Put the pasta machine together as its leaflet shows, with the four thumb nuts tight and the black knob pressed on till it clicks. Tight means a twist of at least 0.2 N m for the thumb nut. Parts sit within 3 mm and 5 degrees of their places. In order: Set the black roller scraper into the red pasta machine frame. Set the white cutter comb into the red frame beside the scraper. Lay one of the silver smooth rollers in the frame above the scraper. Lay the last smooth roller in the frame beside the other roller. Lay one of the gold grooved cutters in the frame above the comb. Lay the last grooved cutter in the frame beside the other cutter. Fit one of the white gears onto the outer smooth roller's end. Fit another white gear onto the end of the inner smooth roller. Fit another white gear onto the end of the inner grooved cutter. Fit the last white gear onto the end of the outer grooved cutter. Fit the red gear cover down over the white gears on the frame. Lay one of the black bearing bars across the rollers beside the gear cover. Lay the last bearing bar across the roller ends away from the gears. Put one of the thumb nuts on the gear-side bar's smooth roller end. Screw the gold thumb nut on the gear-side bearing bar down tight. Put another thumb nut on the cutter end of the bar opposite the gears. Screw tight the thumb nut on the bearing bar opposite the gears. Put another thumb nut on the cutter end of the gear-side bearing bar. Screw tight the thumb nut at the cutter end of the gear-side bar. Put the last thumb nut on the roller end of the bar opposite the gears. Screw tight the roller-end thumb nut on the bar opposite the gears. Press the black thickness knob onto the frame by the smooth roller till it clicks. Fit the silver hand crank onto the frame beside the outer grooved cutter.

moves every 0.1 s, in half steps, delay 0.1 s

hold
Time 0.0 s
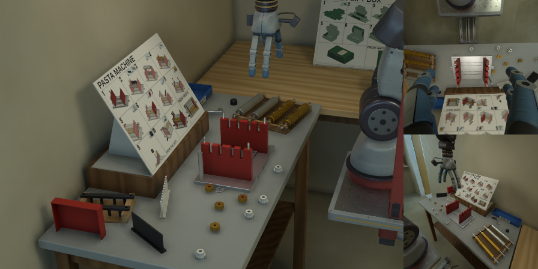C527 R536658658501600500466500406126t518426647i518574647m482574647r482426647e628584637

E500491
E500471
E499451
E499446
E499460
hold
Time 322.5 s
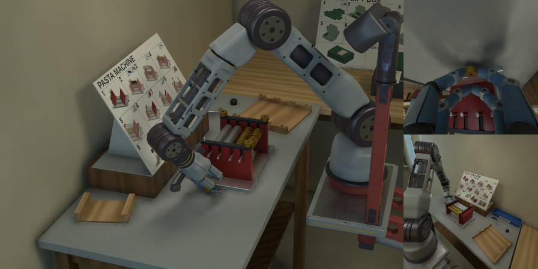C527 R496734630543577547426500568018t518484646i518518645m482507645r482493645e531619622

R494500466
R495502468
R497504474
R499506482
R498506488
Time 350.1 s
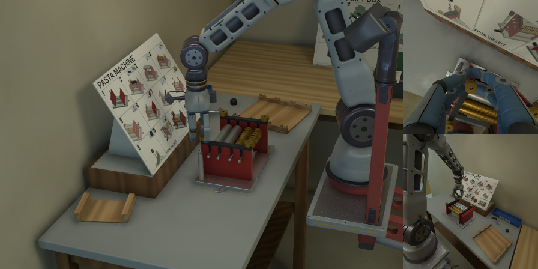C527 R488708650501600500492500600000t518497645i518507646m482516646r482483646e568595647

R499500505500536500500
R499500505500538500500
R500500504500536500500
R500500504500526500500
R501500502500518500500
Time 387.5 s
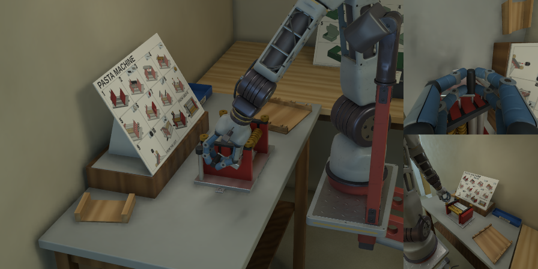C527 R500714626458589516416455530011t518487646i518514646m482514646r482487646e589591641

R503498505
R502504503
hold
R499504503
R499500503
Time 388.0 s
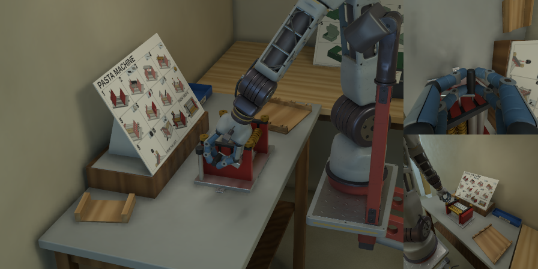C527 R501714627458589516416455530011t518487646i518514646m482514646r482487646e589591641

R499496503
R500494504
R501498506
R504502507
R505502509
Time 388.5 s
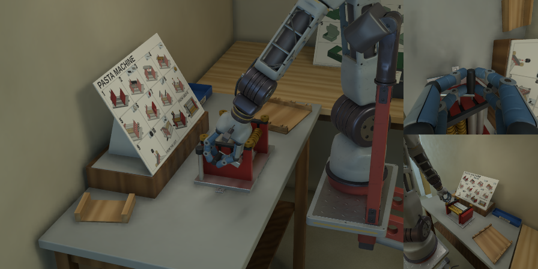C527 R501714628458589516416455530011t518487646i518514646m482513646r482487646e590591642

R504500511
R504498511
R504498511
hold
hold
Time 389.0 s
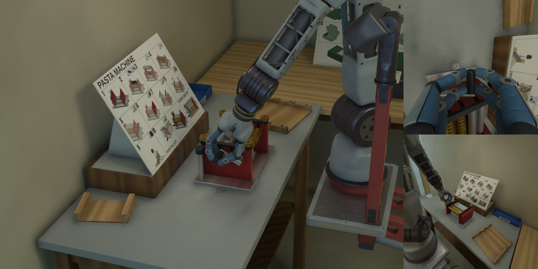C527 R502714631458589516416455530011t518487646i518514646m482513646r482487646e592591642

hold
Rt500524487m500505499r500494500
Rm500506499r500487503
Rm500506499r500485504
Rm500507499r500485503
Rm500508501r500487501
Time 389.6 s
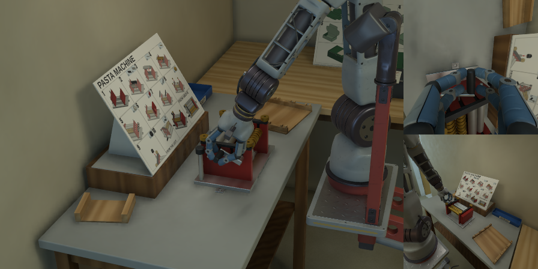C527 R502714631458589516416455530011t519487646i518514646m482519645r482474649e592591643

Rm500505501r500490499
Rr500490499
Rr500490499
hold
hold
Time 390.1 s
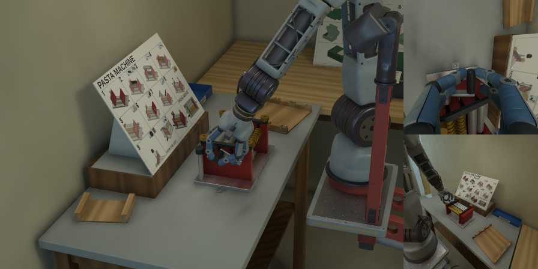C527 R502714631458589516416455530011t519487646i518514646m482525646r482460649e592591643

hold
Rt500506496i500484492r500490498
Rt500487499i500506499
Rt500489498r500491498
Rt500488498i500507499r500495498
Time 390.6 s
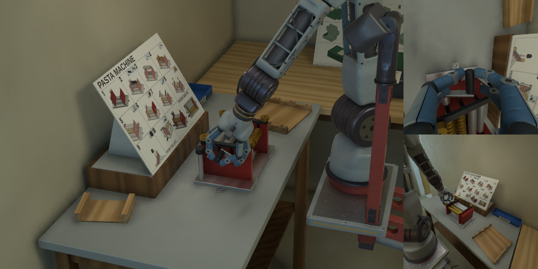C527 R502714631458589516416455530022t519478645i518517645m482525646r482447647e592591643

R500502500t500495501i500510501r500498500
Rt500501502i500506502r500499500
Rm500500501
Ri500500501r500501500
hold
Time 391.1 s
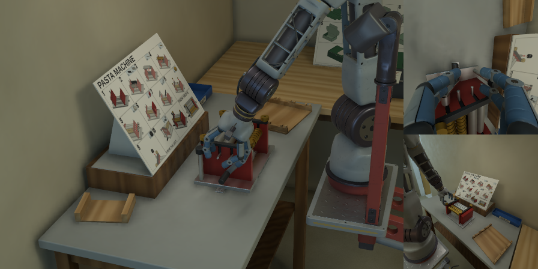C527 R502714631458589516416455530033t519476646i518525647m482525646r482445646e591591642

hold
hold
hold
hold
hold
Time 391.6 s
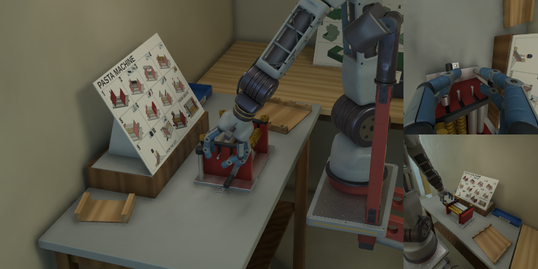C527 R502714631458589516416455530032t519476646i518524647m482525647r482446646e592591642

hold
hold
hold
hold
hold
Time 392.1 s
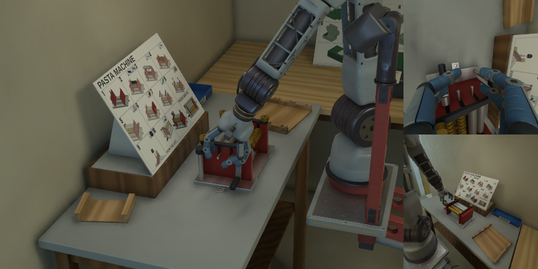C527 R502714631458589516416455530032t519476646i518524647m482525647r482446646e592591642

hold
hold
R495492487
R491482475
R493458479
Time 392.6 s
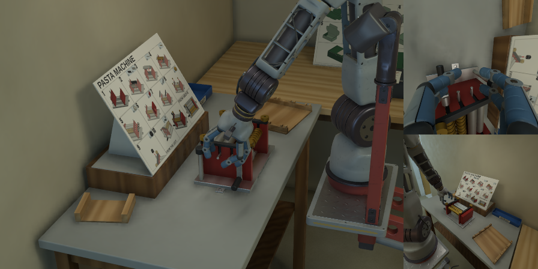C527 R501712629458589516416455530032t519476646i518524647m482525647r482446646e592591642

R498436492
R500424500
R498432501
R500448500
R500466500
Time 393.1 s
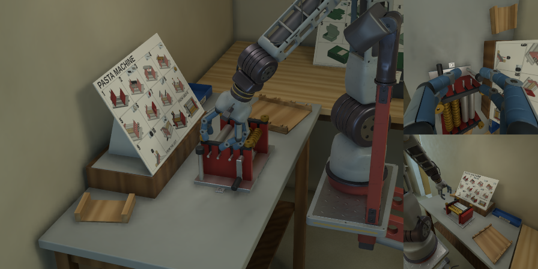C527 R501696628458589516416455530032t519476646i518524647m482525647r482446646e603590646

R500484500
hold
R500500500
hold
hold
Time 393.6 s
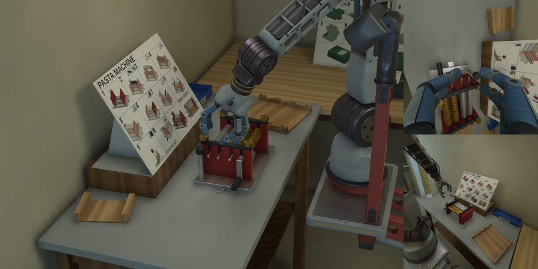C527 R501694628458589516416455530032t519476646i518524647m482525647r482446646e604590647

hold
hold
hold
hold
hold
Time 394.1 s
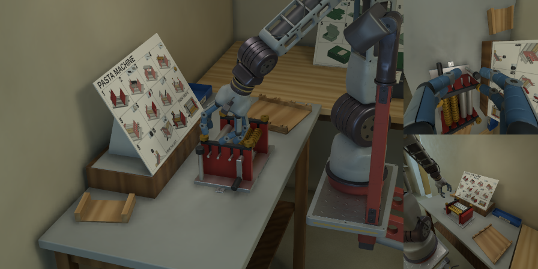C527 R501694628458589516416455530032t519476646i518524647m482525647r482446646e604590647

done
